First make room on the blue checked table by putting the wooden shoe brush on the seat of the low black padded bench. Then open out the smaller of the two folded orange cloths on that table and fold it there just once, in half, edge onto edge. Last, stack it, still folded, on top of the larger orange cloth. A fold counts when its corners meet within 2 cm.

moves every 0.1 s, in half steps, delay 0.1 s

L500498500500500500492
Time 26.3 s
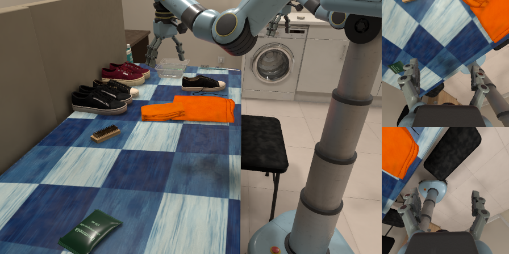C529 R607569614500600501580500559104e651540553 L478572497499600500581501559104e526534436

L492492506502492502500
L478482514504478508500
L466474520504470512500
L464472522504468512500
L464472524506466512500
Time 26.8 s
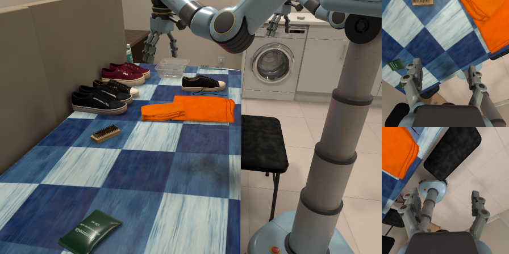C529 R607570614500600501580500559104e651540553 L473569500494600502570503571096e525533439

L462472522506466514500
R502498498 L462472522504466514500
L464472522504468514500
L464472522506468512500
L464472522506466512500
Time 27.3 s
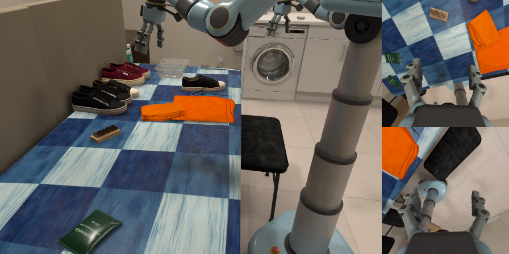C529 R607569614500600501580499559104e651540552 L464562505483598502547506588096e523531447

L464472522506466514500
R500500500 L464472522504466514500
L462470522504468514500
L464470522506468514500
L464472522506466514500
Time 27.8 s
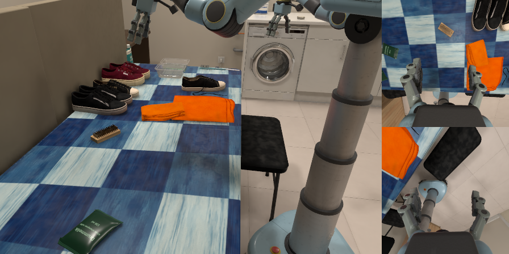C529 R607570614500600501580499559104e651540553 L453554512470595499514505599096e521528457

L464472520504466512500
L464470522504468512500
L464470522506468514500
L464472522506466514500
L464472520504466514500
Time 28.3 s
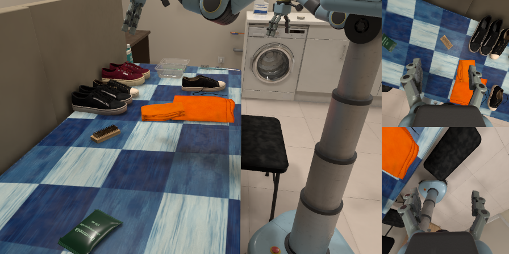C529 R607570614500600501580499559104e651540553 L443547517461592493483500599096e520522468

L466470520504468514500
L464470520506468514500
L464472520506466514500
L464472520506466514500
L476478516504476510500
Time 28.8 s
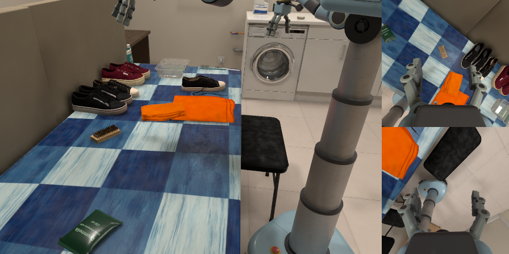C529 R607570614500600501580499559104e651540553 L433540522454587484454492588096e518511480

L490488508
hold
hold
hold
hold
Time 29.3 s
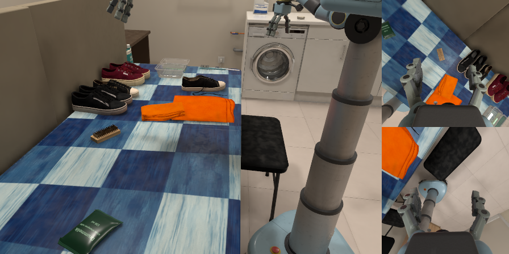C529 R607569614500600501580500559104e651540553 L431538524452586481448489585096e517505485

L502502500
R500506500e500506500 L502506498e500508500
R500514498e500516500 L500512498e500514500
R502522498e500524500 L500520498e500522500
R502526500e500530500 L500528500e500528502
R500534500e500536500 L502534500e500536500
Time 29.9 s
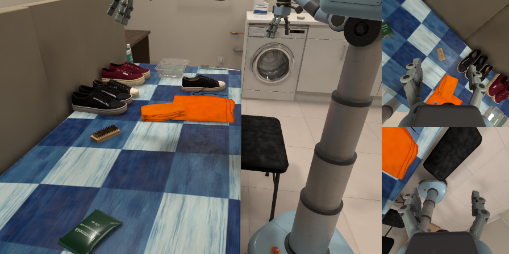C529 R607572614500600501580500559104e651542552 L431540524452586482448489585096e517508485

R500540500e500540500 L502540500e500540500
R500546498e500542498 L500546500e500542500
R502552498e502544498 L500552500e502544500
R500550498e502544498 L500548500e502544500
R500542500e500542500 L502542498e500544500
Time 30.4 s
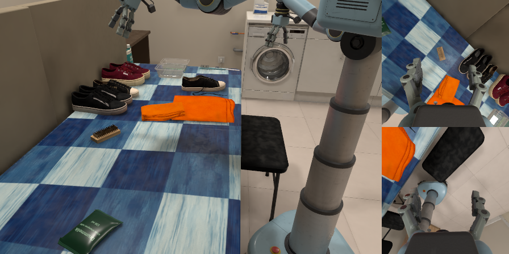C529 R607584614500600501580500559104e651553552 L431552524453586481448490585096e517519485

R500538500e500542500 L502538498e500542500
R502538500e500542500 L500538498e500542500
R502540500e500542500 L500540500e500542502
R500542500e500542500 L500542500e500542502
R500540500e500542500 L500540500e500542502
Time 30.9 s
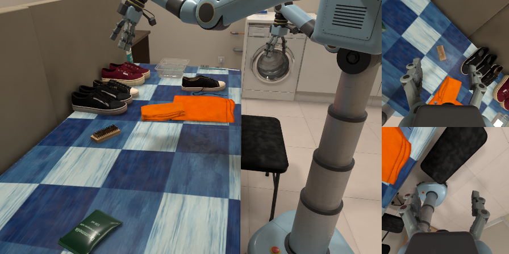C529 R607595614500600501580500559104e651564552 L431563524452586481448489585096e517531484

R500542500e500544500 L500540500e500544500
R500542500e500544500 L502540498e500544500
R500540498e500542500 L502540498e500544500
R500538498e500542500 L500538500e500542502
R502544500e500544500 L500542500e500544502
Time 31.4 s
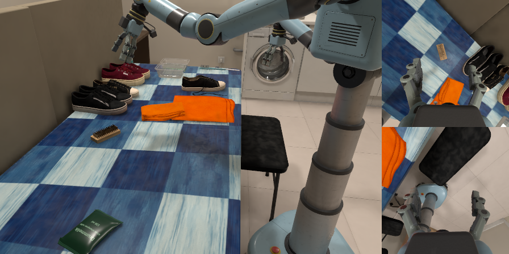C529 R607607614500600501580500559104e651575552 L431575524452586481448489585096e517542484

R502546500e500544500 L502542500e500544500
R502544498e500542500 L502542498e500544500
R500542498e500542500 L500540498e500542500
R502544498e500542500 L500540498e498542502
R502546498498500498500e500542500 L500538500e498542502
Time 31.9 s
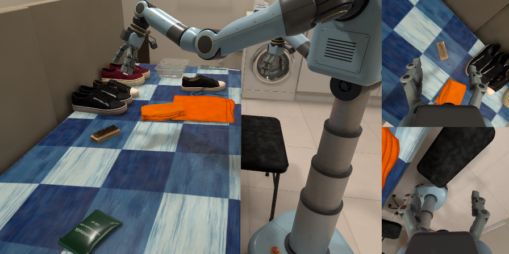C529 R607618614500600501580500559104e651587552 L431586524452586481448490585096e517554484

R502546498e500542502 L500538500e498544502
R500544498e500544500 L500540500e498544502
R500544498e500544500 L502540498e498544502
R502544498498500500500e500544500 L502538498e498544500
R504548498e502544500 L500540498e498546500
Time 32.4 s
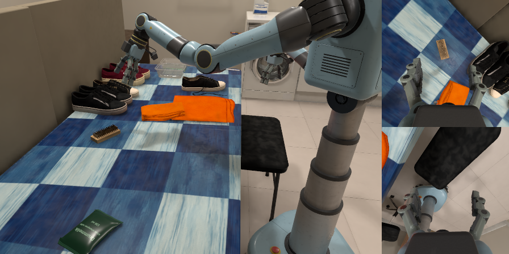C529 R607629614501600500580499559104e651598552 L431596524453586481448490585096e517565484

R502548498e500544500 L500540500e498544502
R502550496498500498500e500544498 L500542500e498544502
R502546496e498544500 L500538500e498544502
R502550498e500546500 L500542498e498546500
R502550498498500500500e500546500 L502542498e498546500
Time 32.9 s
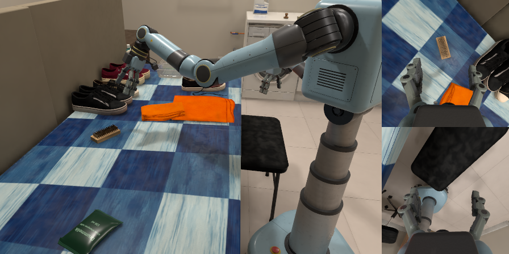C529 R608644613502600498580500559104e651610552 L431608524452586481448489585096e516577484

R504550496498500498500e500544500 L502540498e498546502
R502546496e500544500 L500536500e498544502
R502548496498500498500e500544500 L500538500e498544502
R502552496e500546500 L500540500e498546502
R504554496498500498500e502546500 L502542500e498548500
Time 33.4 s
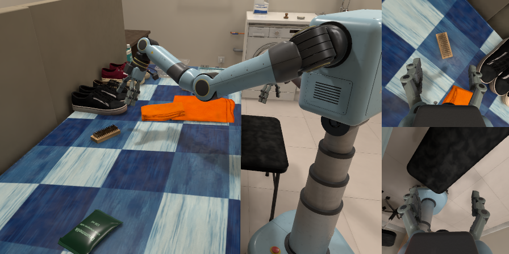C529 R608657612503600497580500559104e651621552 L431618524452586481448489585096e516590484

R504550496e502546500 L502538500e498546502
R504548496498500498500e500544500 L500536498e496544502
R502544496e500544502 L500532498e496544502
R502538496498500500500e498544502 L500528500e494544502
R502528498498500500500e500534502 L500520500e496532502
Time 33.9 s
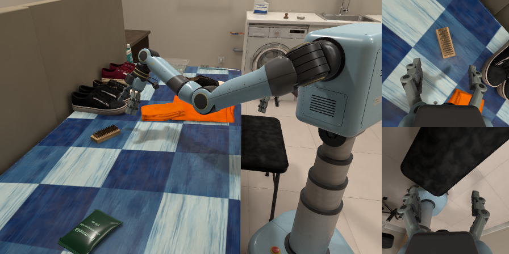C529 R609670612505600495580499559104e651633552 L431628524452586481448489585096e515602484

R502518498e500520502 L502510500e498518502
R500508500e498506500
hold
hold
E458500
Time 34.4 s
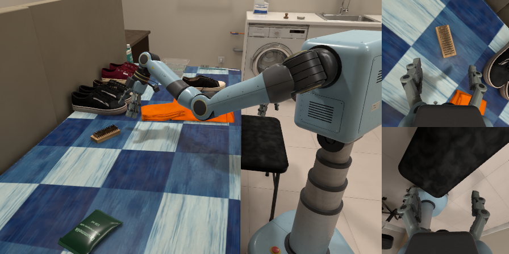C529 R609674611505600494580500559104e651638552 L431631524452586482448489585096e514607484

hold
hold
hold
hold
hold
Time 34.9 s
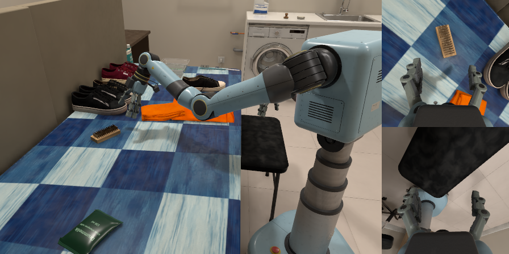C529 R609675611505600494580500559104e651638552 L431631524452586481448489585096e514607484

L483518492500498500506
L466538487
L451554481500496500500
L446560477500496500500
L455556480500496502500
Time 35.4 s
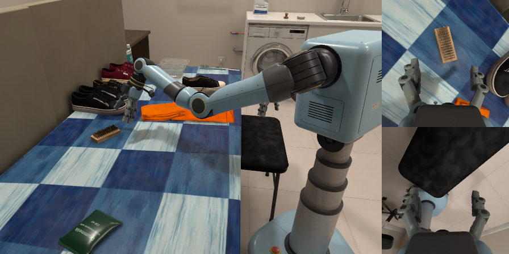C529 R609675611505600494580500559104e651638552 L426637522453586481447490584102e512604484

L467550483
L476544485
L482538486
L489524492
hold
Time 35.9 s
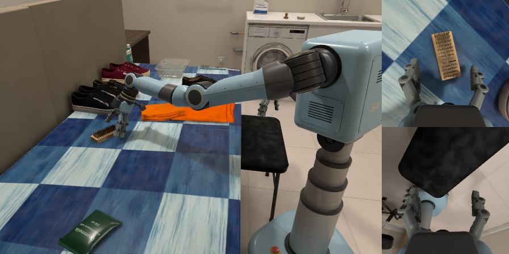C529 R609675611505600494580500559104e651638552 L416652517453586479445490583102e509597486

hold
hold
L502500500500500500460
L502500500500500500460
L500498500500500500460
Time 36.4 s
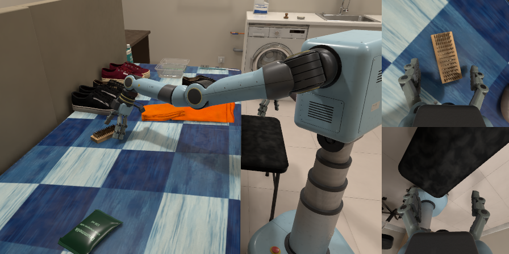C529 R609675611505600494580500559104e651638552 L415653517453586480445490583100e509596486

L500498498500500500460
L500500500500500500460
L502502500500500500460
L500502500500500500490
L500502498500500500490
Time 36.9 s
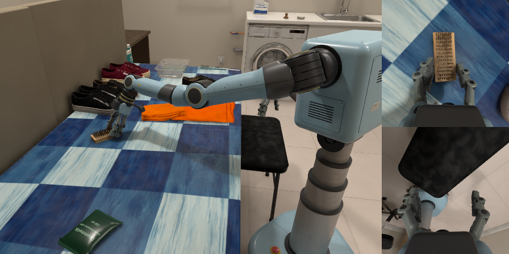C529 R609675611505600494580500559104e651638552 L415652517453586480445490583050e509596486

L500502498500500500490
L500502500500500500490
hold
hold
hold
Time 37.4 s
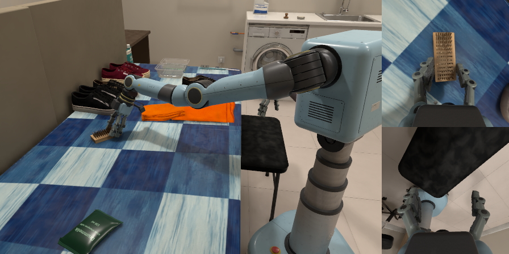C529 R609675611505600494580500559104e651638552 L415652517453586480445490583050e509596486

hold
R485486508501486506481 L506474499
R470472516500472512500 L512448500
R462466520500466516500 L523428505500504500500
R464466519501466518500 L534430513500512500500
R465464521501466518500 L539448521500522500500
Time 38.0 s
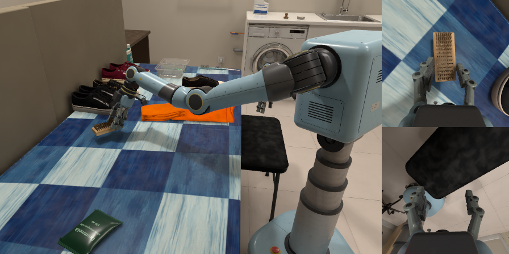C529 R604670614499600494570505572085e649636555 L418644518453586480446489584050e510601483

R465464521503466518500 L540470525498532500500
R464464519505466518500 L543484530498536500500
R464462517505466518500 L545488532498538502500
R466458517505468518500 L547488534498538502500
R466458517505468518500 L549490533498538500500
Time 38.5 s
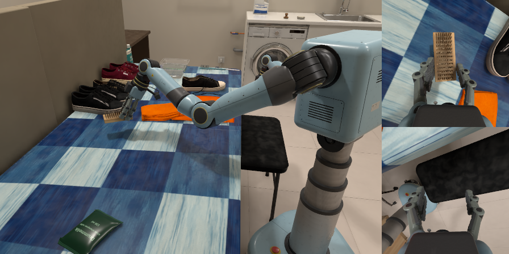C529 R593660620484598493539513591085e646631561 L430635525447585495474490596050e514612478

R468458515507466517500 L549490533498538500500
R467458513507466517500 L547488534500538502500
R463460511507466517500 L547488534500538502500
R461464508504466516500 L550490535498538500500
R456470502502466512500 L550490535498538500500
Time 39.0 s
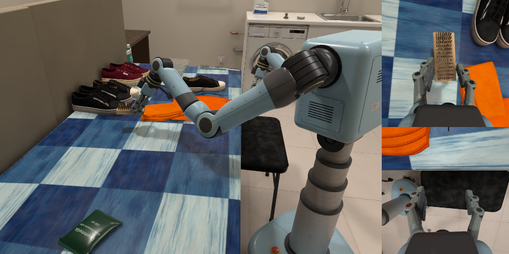C529 R584649623472595491507511599085e643626567 L442632534447584512508491599050e519619475

R453474497499464510500 L549490533500538500500
R452476493499464510500 L547490534500538502500
R454476492499464510500 L549492533498538502500
R454474490500464512500 L550490535498538502500
R456474488502464512500 L549492533500538500500
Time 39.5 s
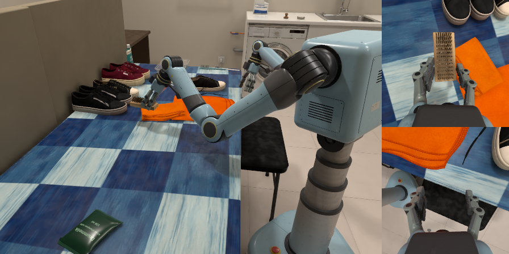C529 R572643622468593480473511596085e635617572 L455631543453584528541493591050e523624474

R456472486502464512500 L549494531500538500500
R455472484500464512500 L549494531498538500500
R457470484500464514500 L549494533498538502500
R461468483502464514500 L549494533500536502500
R463468479502466514500 L551496533500536500500
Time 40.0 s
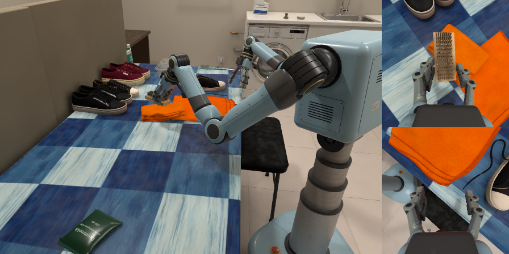C529 R561636619466589470445507583085e628606575 L467629551463584540567495574050e527626476

R465470481502468512500 L553496533500538500500
R478482489501480508500 L553498533498538502500
L554498535498538502500
L554498535498536500500
L553498533500536500500
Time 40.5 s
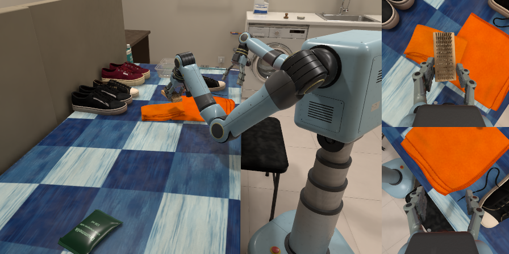C529 R554631616466587464428500569085e623599576 L482629561479584550590497544050e532627480

L553500533500538500500
L553502533500538500500
L553502533498538502500
L553504533498536502500
L555504532500536500500
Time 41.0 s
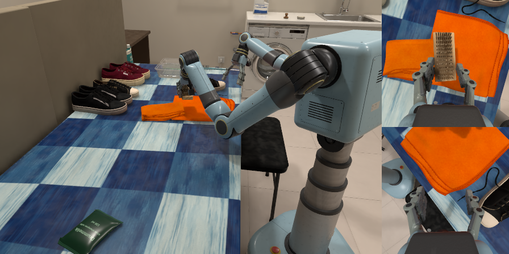C529 R554631616466587464428500569085e623599576 L496630570496585553599498511050e536627487

L553502533500538500500
L553502531500538502500
L553504531498536502500
L555504530498536502500
L553504533498536500500
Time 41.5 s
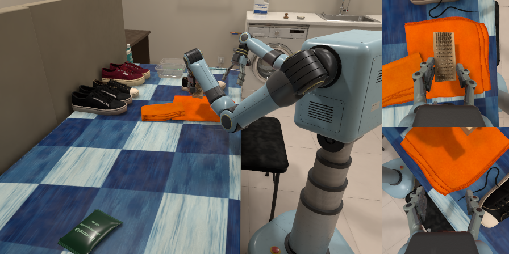C529 R554631616466587464428500569085e623599576 L508631578511585551598499480050e542625495

L553504531500536500500
L553504531500538502500
L553504531500538502500
L553504531498536500500
L551502529498534500500
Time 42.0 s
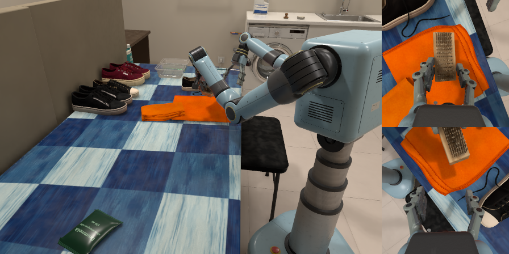C529 R554631616466587464428500569085e623599576 L524633588528586542584500445050e547620504

L546502526500532502500
L529500516500520502500
R500498498
hold
L500500498502500500500
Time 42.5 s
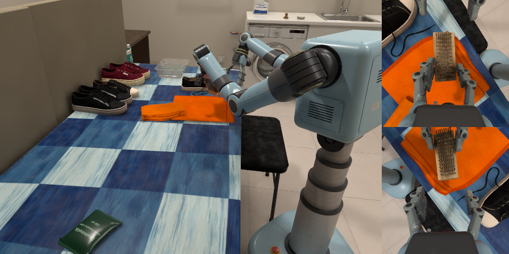C529 R554631616466587464428500569085e623599576 L532634593534587536572500431050e551615510

hold
R497500496
R482502484503498504500
R465506469505496505500
R454510458507494507500
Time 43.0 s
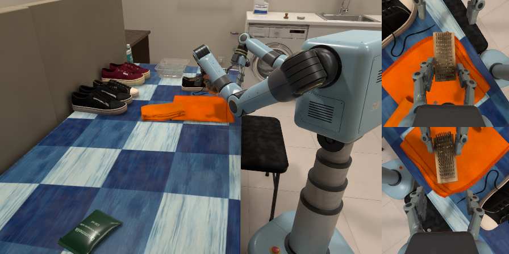C529 R552631614465587464427499569085e622599575 L532634593534587536572500431050e551615510

R449510455507492507500
R451510457505492507500
R458508462505494507500
R474506475
R490500489
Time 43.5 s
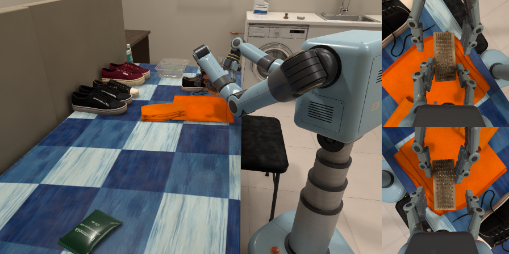C529 R539634603462586467423491563085e616602567 L532634593534587536572500431050e551615510

hold
R502498500
R502498500500500502460
R502498500500500502460
R502500500500500500460
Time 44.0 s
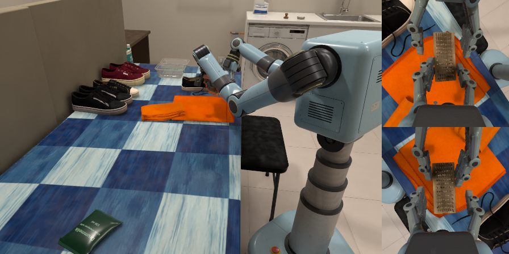C529 R539634602461586467423490564082e616602566 L532634593534587536572500431050e551615510

R500500500500500500460
R500498500500500500460
R500498500500500500460
R500498500502502500490 L504498497
R498498500502502500490
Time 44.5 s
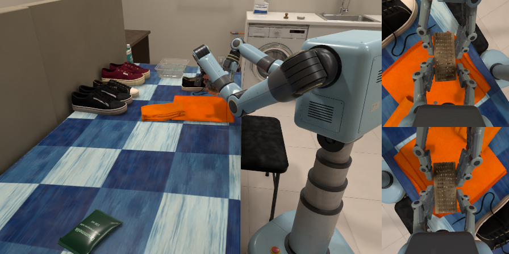C529 R539634602462586466423490563050e616602566 L531634593534587537573501431050e551615510

R498498500500500500490
hold
R500498502
hold
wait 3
L504500497500502498520
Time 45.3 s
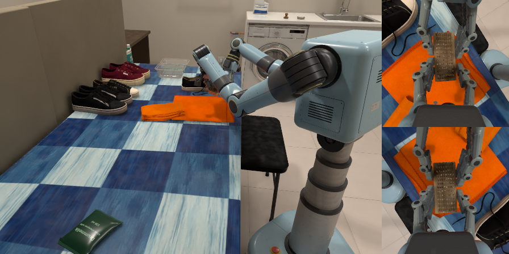C529 R539634602462586467423490563049e616602566 L531634593534587536573500431050e551615510

hold
L502498498
hold
hold
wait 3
R510496511 L490496489502500502500
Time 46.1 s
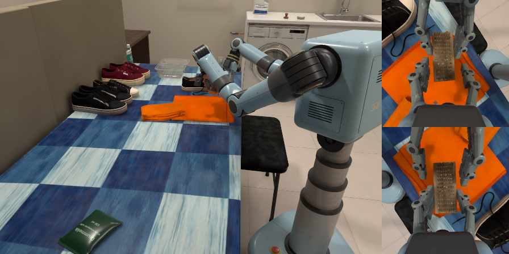C529 R539634602462586467423490563049e616602566 L532634592535586536572500431070e550615510

R527494531 L473490469506500501500
R549496543500506500500 L455486454508500503500
R569502541498514500500 L436486451509504507500
R583512528498522500500 L426496464508508515500
R591520511498530498500 L423508483504510526500
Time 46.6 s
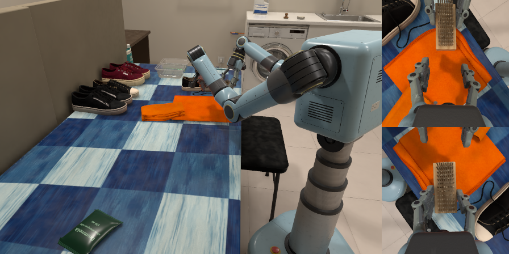C529 R546634609460586468425490566049e622606570 L525632586533585540572504431070e545619503

R593526499496536499500 L425516497499512533500
R594528494494538499500 L425516501497512535500
R590530495493538497500 L423516501495514537500
R584536494495536497500 L425514499493516535500
R578544493495536497500 L426512494493516535500
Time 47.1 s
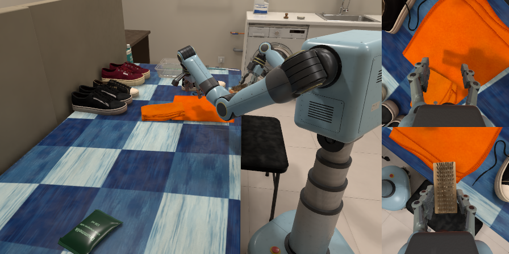C529 R572640611452586481452492587049e641627564 L502635582513592537559523422070e538615502

R572552492496536499500 L426510492493516535500
R565564491496534499500 L428506488489516534500
R561578489496530499500 L431504486486518532500
R553590486496526499500 L433502485484518531500
R542598486498524500500 L435500483484520531500
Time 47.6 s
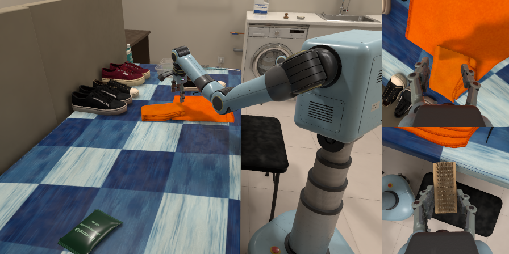C529 R590656609449586493481496598049e662640554 L483638580491596528538529412070e533609504

R534604487498524498500 L437498481484520529500
R528604486498524498500 L439498481484520529500
R526604486500524498500 L439496481482520527500
R526606486500524498500 L440492478479520525500
R526604486500524500500 L442490476477520525500
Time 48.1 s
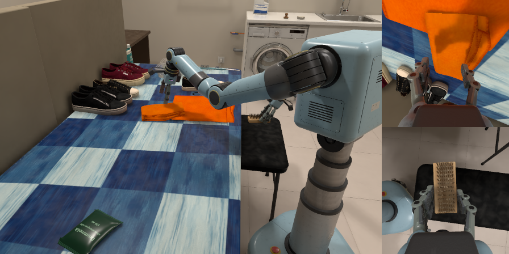C529 R598680606450586501500499600049e674646540 L468638575474595518516523404070e530604505

R526602486500524500500 L446490477479520525500
R522594487500520498500 L461492483484516518500
R517576490498516498500 L481496493
R511558492500510500500
R506544497500506500500 L500498500
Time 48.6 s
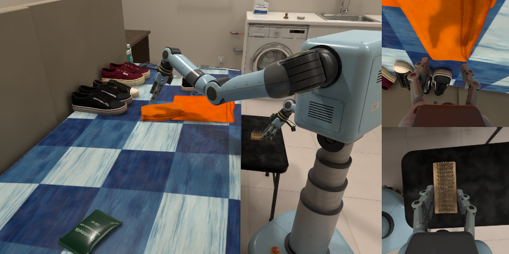C529 R605707603451587510520500598049e678648531 L455636570458591508497507400070e528601506

R502536498
R500534500
R500534500
R500534498
R502526498
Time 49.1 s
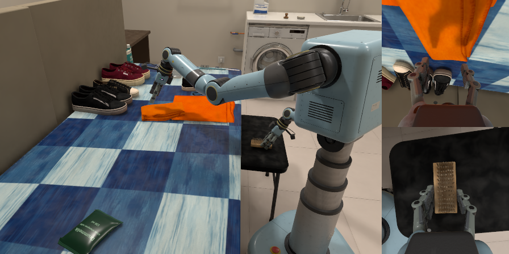C529 R606719603452587512524500597049e676648532 L454636570458590508497507400070e528601506

hold
R502506500
hold
hold
R502506500502500500525
hold
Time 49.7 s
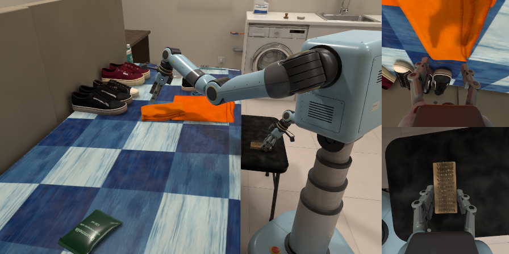C529 R606722602452587511524501597049e675648533 L454636570458590508497507400070e528601506

hold
hold
hold
hold
hold
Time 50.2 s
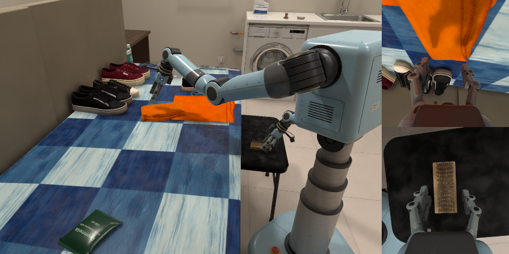C529 R606723603452587512524501597073e676648533 L454636570458590508497507400070e528601506

hold
R504486497
R508460497
R510430499502498500500
R510410497
R496398501500490500500
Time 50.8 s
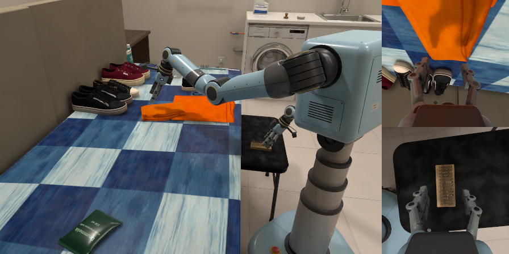C529 R607715602452587512524500597075e679648530 L454636570458590508497507400070e528601506

R476396501498476502500
R458396504498466502500
R450400505498464502500
R446400506498464502500
R446400504496464503500
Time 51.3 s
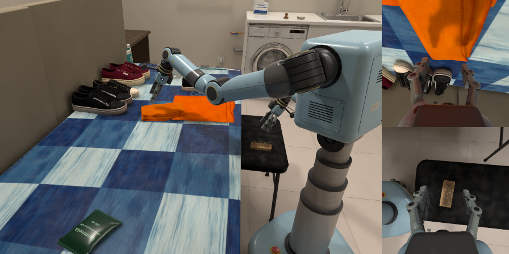C529 R599686602449586500500500600075e676647537 L454636570458590508497507400070e528601506

R444400504497464505500
R444402502499464504500
R439406501498464502500
R433410496498462502500
R426420489498464502500
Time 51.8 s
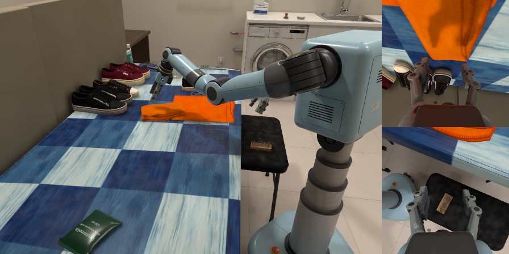C529 R584661603450585482469501595075e659641550 L454636570458590508497507400070e528601506

R421430483498468500500
R414442478498472498500
R407452473498476498500
R402464466497478496500
R400472464497480496500
